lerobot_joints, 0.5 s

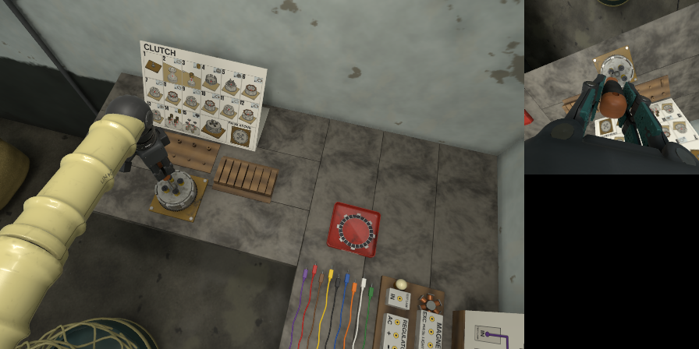R joints 153 11 16 90 -17 -66 44, 774 -181 277, 0 2 -100, 46 89 2, 31. Torso joints 480. Base. Camera 543 -581 1071, 37 17 -91, 41 -91 0
{"j1.pos": 152.6, "j2.pos": 10.8, "j3.pos": 15.9, "j4.pos": 90.0, "j5.pos": -16.8, "j6.pos": -66.5, "j7.pos": 44.1, "grip.pos": 28, "t1.pos": 480.1, "forward.pos": 0.0, "left.pos": 0.0, "turn_left.pos": 0.0}

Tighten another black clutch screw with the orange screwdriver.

{"j1.pos": 146.7, "j2.pos": 21.4, "j3.pos": 30.9, "j4.pos": 88.9, "j5.pos": -33.6, "j6.pos": -73.8, "j7.pos": -9.7, "grip.pos": 0, "t1.pos": 480.3, "forward.pos": 0.0, "left.pos": 0.1, "turn_left.pos": 0.0}
